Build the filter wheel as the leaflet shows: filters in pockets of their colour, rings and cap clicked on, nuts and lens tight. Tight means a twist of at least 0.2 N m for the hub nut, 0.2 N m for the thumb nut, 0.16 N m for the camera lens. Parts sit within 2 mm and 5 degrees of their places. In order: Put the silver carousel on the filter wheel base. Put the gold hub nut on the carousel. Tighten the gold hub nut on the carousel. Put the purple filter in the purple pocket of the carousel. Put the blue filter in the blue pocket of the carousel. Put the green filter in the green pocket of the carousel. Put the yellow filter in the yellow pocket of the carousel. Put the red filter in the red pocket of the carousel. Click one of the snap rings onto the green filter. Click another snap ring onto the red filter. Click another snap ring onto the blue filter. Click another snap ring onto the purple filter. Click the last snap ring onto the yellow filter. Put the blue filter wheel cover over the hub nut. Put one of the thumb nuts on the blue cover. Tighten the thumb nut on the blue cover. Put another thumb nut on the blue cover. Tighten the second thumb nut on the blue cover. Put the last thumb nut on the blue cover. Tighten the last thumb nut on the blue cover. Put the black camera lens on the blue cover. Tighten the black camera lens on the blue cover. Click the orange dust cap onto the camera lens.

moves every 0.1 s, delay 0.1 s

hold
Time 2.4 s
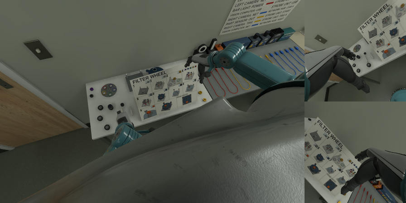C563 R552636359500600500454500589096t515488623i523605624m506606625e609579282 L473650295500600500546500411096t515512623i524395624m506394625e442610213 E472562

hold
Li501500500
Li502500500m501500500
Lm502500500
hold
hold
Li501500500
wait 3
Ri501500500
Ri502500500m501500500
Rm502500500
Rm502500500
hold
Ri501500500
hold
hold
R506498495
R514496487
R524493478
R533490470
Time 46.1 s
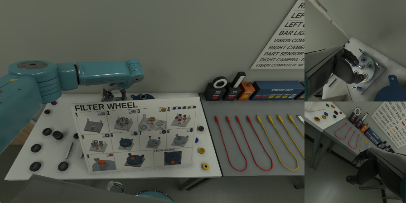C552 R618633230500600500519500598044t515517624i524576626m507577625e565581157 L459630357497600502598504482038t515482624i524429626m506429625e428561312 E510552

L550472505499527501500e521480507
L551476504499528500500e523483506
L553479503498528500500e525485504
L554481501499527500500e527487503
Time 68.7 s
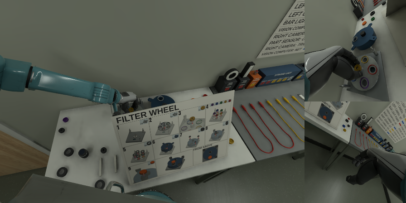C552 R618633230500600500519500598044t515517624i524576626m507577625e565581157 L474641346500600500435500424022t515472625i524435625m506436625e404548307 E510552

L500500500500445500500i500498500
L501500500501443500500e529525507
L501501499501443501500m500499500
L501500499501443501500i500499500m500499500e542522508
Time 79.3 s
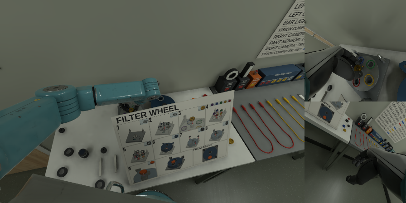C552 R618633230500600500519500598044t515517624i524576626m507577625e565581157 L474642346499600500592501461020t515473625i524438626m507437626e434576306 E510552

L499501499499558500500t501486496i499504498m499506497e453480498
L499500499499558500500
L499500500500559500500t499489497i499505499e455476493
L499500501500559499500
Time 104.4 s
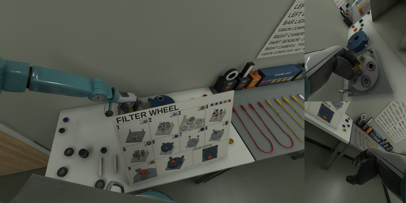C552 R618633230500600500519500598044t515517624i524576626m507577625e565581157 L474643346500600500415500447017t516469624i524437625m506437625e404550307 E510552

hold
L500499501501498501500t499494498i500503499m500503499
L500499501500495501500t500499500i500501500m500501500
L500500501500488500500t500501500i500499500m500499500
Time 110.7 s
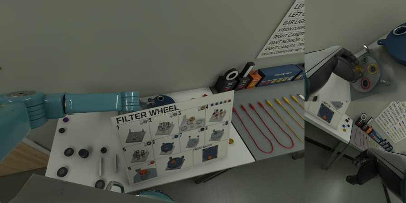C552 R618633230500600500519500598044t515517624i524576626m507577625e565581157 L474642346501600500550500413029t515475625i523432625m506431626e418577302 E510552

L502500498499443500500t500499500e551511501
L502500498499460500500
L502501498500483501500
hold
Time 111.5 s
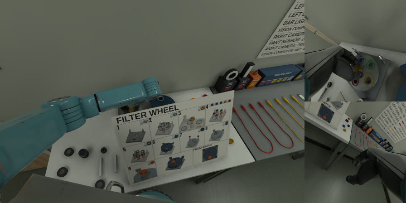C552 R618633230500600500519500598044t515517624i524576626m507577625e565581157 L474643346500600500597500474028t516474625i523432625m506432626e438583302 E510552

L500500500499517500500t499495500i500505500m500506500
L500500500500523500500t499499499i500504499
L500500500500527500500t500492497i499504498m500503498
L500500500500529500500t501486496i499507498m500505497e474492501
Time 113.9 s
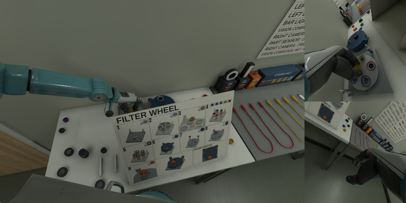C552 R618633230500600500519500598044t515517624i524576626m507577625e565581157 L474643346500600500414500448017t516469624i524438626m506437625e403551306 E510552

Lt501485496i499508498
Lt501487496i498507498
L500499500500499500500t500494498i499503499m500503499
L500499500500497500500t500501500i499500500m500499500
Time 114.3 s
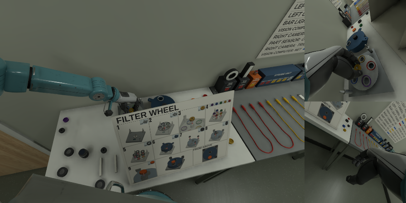C552 R618633230500600500519500598044t515517624i524576626m507577625e565581157 L474643346500600500414499449017t516470625i524438626m507437625e404551306 E510552

L500500500500491500500t500501500i500499500
L500500499500483500500t500501500i500498500m500498500
L500501499500471500500t500502500i500497500m500498500
L500501500500458500500t500504500i500496500m500496500e497533486
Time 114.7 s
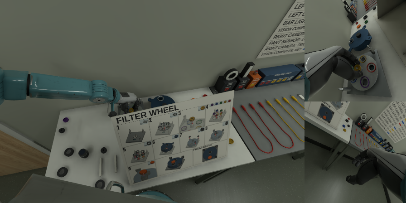C552 R618633230500600500519500598044t515517624i524576626m507577625e565581157 L474643346500600499425499434021t516472625i524436626m507435626e401556303 E510552

L500500501501449500500i500496500m500495500
L501499501501444500500m500497500e521529500
L501500500501442501500
L501500499501442501500t499500500m500501500
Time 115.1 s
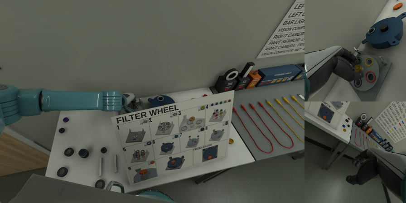C552 R618633230500600500519500598044t515517624i524576626m507577625e565581157 L474642346501600499491499400029t516475625i524432626m507431626e403569300 E510552

L501501499501442501500e547524507
L501500499500442501500
L502500499500442501500
L501501498499442501500e552513502
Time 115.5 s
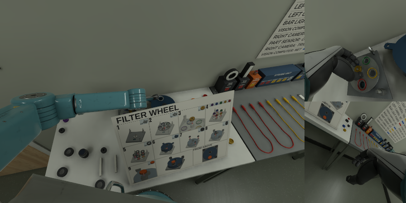C552 R618633230500600500519500598044t515517624i524576626m507577625e565581157 L474642347501600501570500428029t515475625i524431626m507432626e421579302 E510552

L501501497499453501500
L502500498499475501500
hold
hold
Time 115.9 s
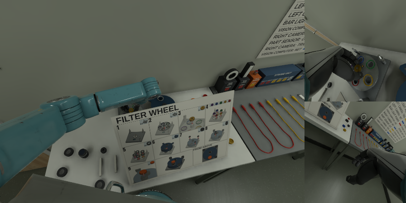C552 R618633230500600500519500598044t515517624i524576626m507577625e565581157 L474642346500600500597500475029t515475625i524431626m507432626e438583302 E510552

hold
L500501500500503500500t500494500i500507500m500506500
L500501500500506500500
L500500499500511500500t500494500i500507500m500506500
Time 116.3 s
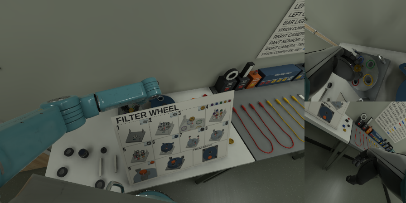C552 R618633230500600500519500598044t515517624i524576626m507577625e565581157 L474643346500600500596500472024t515473625i524434626m507434626e438583302 E510552

L500500500500517500500t500499499
L500500500500523500500t501493498i499504498m499504498
L500500500500527500500t501487496i498507497m499506497e476493501
L500500500500529500500t501482495i498509497m499508496
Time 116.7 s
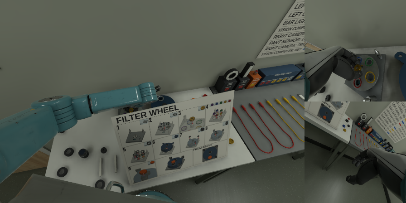C552 R618633230500600500519500598044t515517624i524576626m507577625e565581157 L474643346500600500585500447018t516471624i524438626m506437626e432582302 E510552

L500499500500529500500m500507497
L500499500500529500500
L499500500500529499500
L499500500500529499500e474487499
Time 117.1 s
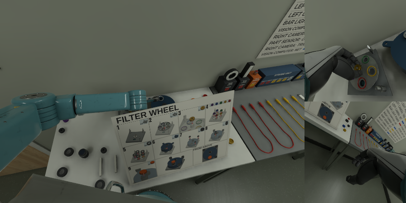C552 R618633230500600500519500598044t515517624i524576626m507577625e565581157 L474643346499600500554501416017t516470624i524438626m506438625e422579302 E510552

L500499500499529500500
L500499500499530500500
L500500500500530500500
L500500500500529499500
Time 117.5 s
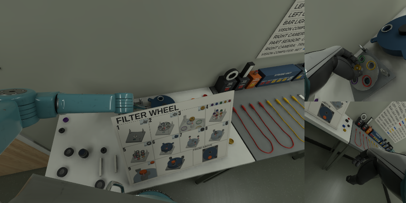C552 R618633230500600500519500598044t515517624i524576626m507577625e565581157 L474643346499600500513500401017t516469624i524438626m506438625e411574301 E510552

L500499501500529499500t499484495e480485497
L500499500500529500500
L500499500500530500500
L500500500499530499500
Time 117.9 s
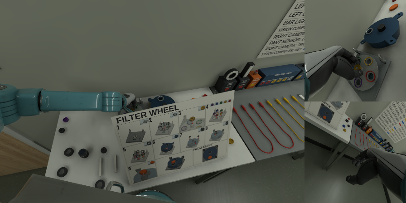C552 R618633230500600500519500598044t515517624i524576626m507577625e565581157 L474643346499600500470500404017t517470624i524437626m506438625e403568300 E510552

L500500500499528499500t496484495i498510497
L498499501500521500500
L498500501500514500500e499488504
L499500501500511500500
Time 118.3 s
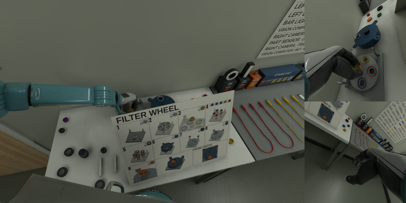C552 R618633230500600500519500598044t515517624i524576626m507577625e565581157 L474642346500600500439500421016t517469624i524438626m506438625e399563300 E510552

L500500501500510500500t496484495i499509497
L500500500500510500500
L500500500500500500500
hold
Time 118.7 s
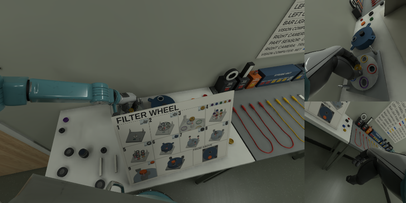C552 R618633230500600500519500598044t515517624i524576626m507577625e565581157 L474643346500600500429500430017t517470624i524437626m506439625e399559301 E510552

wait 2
L500500500500500500500
Lt496485495i499509497m500505498
L500500500500499500500t498493498i499504499m500502499
L500500500500497500500t500501500i500499500m500499500
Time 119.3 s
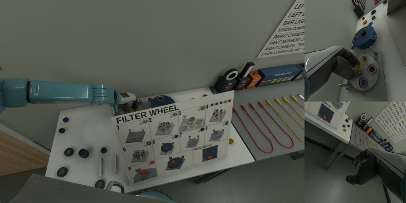C552 R618633230500600500519500598044t515517624i524576626m507577625e565581157 L474643346500600500432500427017t516470624i525438626m506438625e399560301 E510552

L499500500499491500500t500501500
L499500500499483500500t500502500i500498500m500498500
L500500500500474500500t500502500i500498500m500498500
L500500500501465500500t500504500i500496500m500496500e511519498
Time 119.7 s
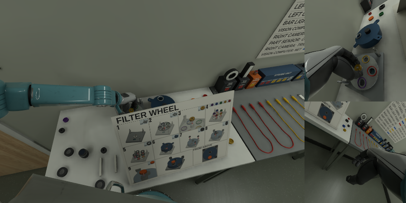C552 R618633230500600500519500598044t515517624i524576626m507577625e565581157 L474643346500600499447499415021t516472625i525435626m506436625e399563300 E510552

L501500500501460500500i499495500m500496500
L501500500500459500500t499502500i499497500
L501501499500459501500m500498500e528519506
L500501499500459501500
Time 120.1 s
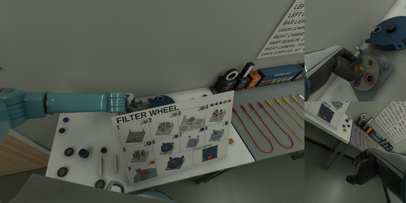C552 R618634231500600500519500598044t515517624i524576626m507577625e565581157 L474643346501600499503499400028t516475625i524431626m506432625e405572300 E510552

L501500500500459501500i500501499
L501500500500460501500e535514505
L501500499500471501500
hold
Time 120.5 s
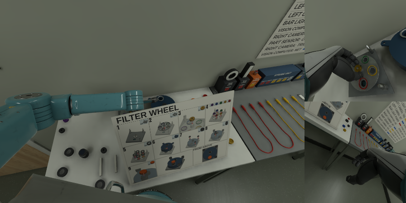C552 R618633230500600500519500598044t515517624i524576626m507577625e565581157 L474643346501600500557500418028t515475625i524432625m506432625e419579302 E510552

hold
L500500500500500500500
hold
hold
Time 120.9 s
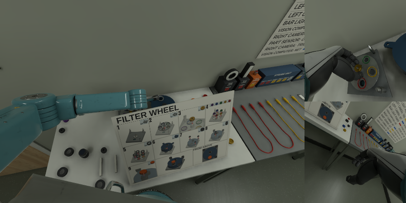C552 R618633230500600500519500598044t515517624i524576626m507577625e565581157 L474643346500600500562500421028t515475625i524432625m506432625e422580302 E510552

Lt500498500m500501500
L501500501t500492500i500505500m500507500
Lt500488500i500511500m500512500
Lt500492500i500511500
Lt500498499i500499500m500501499
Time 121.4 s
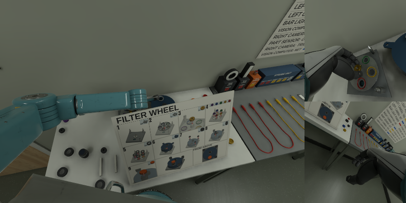C552 R618633230500600500519500598044t515517624i524576626m507577625e565581157 L474643346500600500562500421020t515471625i524436625m506436626e422580302 E510552

Lt502484494i499502498m500505496
Lt504471488i498508496m499511493
Lt505464484i498514494m499516492
Lt504467485
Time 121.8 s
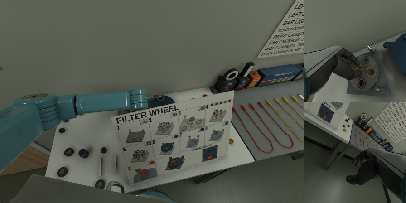C552 R618634230500600500519500598044t515517624i524576626m507577625e565581157 L474643346500600500562500421017t515469624i524437625m506437625e422580302 E510552

L499500501500503500500t505467485i497515495m500517492
L499500500500506500500i497514495
L499499500500508500500
L500500500500508500500
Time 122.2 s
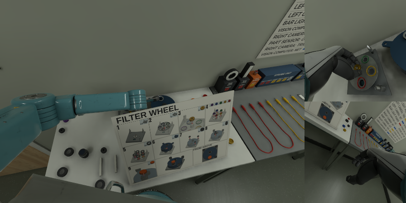C552 R618634231500600500519500598044t515517624i524576626m507577625e565581157 L474643346500600500558500419015t515468624i524438625m507437625e421579302 E510552

L500500501500508500500
L500500500500508500500
L500500500500508500500
L500500500500508500500
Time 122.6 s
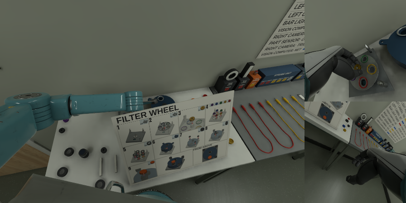C552 R618633231500600500519500598044t515517624i524576626m507577625e565581157 L474643346500600500548500412015t517468624i524438625m507438625e418578302 E510552

L500500501500508500500
L500500501500508500500
L500499500500508500500t499467485
L501500500500509500500
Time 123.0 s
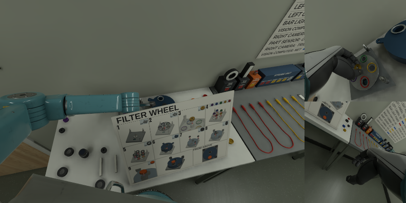C552 R618633231500600500519500598044t515517624i524576626m507577625e565581157 L474643346500600500537500407015t519468624i524437625m507439625e415577301 E510552

L501500501500509500500e493494501
L500499501500508499500
L500499501500508499500
L501500500500509500500t496467485m499513493
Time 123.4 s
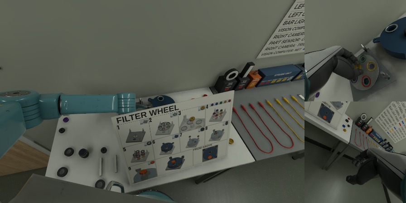C552 R618633230500600500519500598044t515517624i524576626m507577625e565581157 L474643346500600500526500403015t520468624i524437625m506439624e412575301 E510552

L501500500500509500500
L501499500500508500500
L500499500500506500500t494468485m500513494
L500500501500504500500
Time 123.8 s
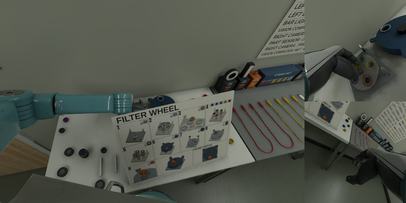C552 R618633230500600500519500598044t515517624i524576626m507577625e565581157 L474643346500600500514500401014t521467624i524437625m505440624e410574300 E510552

L500500501500503500500
L500499500500503500500t493468485
L500500500500504500500
L500500501500504500500t492468485i498516494
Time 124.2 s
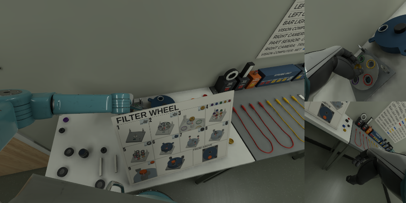C552 R618633230500600500519500598044t515517624i524576626m507577625e565581157 L474643346500600500510500400014t521467624i524437625m506440624e408574300 E510552

L500499501500505500500
L500500501500507500500t491468485
L500500501500507500500
L500499501500505500500
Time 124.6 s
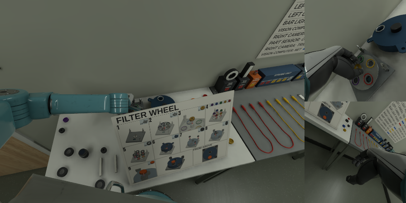C552 R618633230500600500519500598044t515517624i524576626m507577625e565581157 L474643346500600500503500400014t520467624i525438625m506439624e407573300 E510552

L500499501500503500500
L500500501500503500500t490468485
L500500501501504500500
hold
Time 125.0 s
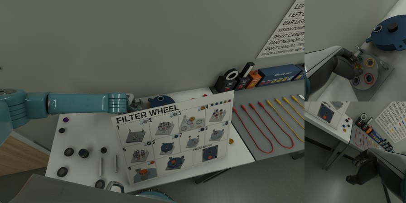C552 R618633230500600500519500598044t515517624i524576626m507577625e565581157 L474643346500600500498500400014t520467624i525438625m506439624e406572300 E510552

L500500501500502500500
hold
hold
L500499502500498500500t497477491i497511496m500511495
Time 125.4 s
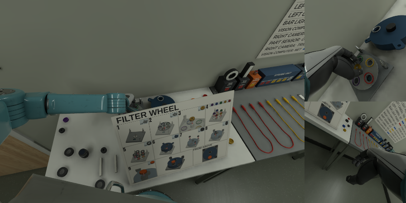C552 R618633230500600500519500598044t515517624i524576626m507577625e565581157 L474643345500600500495500400014t518467624i525438625m506439625e406572299 E510552

L501499502500495500500t497492498i499504499m500504499
L501500502500494500500t500501500i500499500m500499500e506500503
L501500501500495500500i500498500
L500500501500496500500t500501499i500497500m500498500
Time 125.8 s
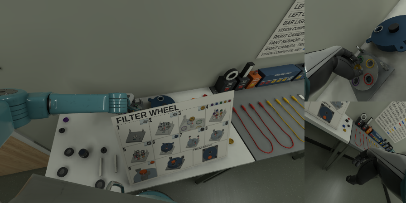C552 R618633230500600500519500598044t515517624i524576626m507577625e565581157 L474643346500600500501500400017t519470625i525438625m505438625e407573300 E510552

L500500500t500501499i500497500m500498500
Lt499505499i500494500m500494499
L500500500t498505500m501493500
Lt497503500i499499500m501497500
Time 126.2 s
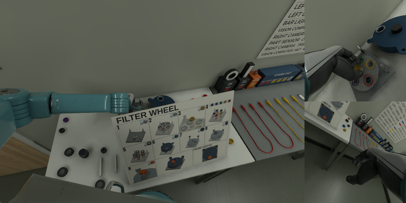C552 R618634230500600500519500598044t515517624i524576626m507577625e565581157 L474643346500600500505500400023t519472624i525434625m505435625e408573300 E510552

L500500500500504500500i499501501
L500500500500510500500
L500500500500518500500t499499500
L500500500500525500500i499500500
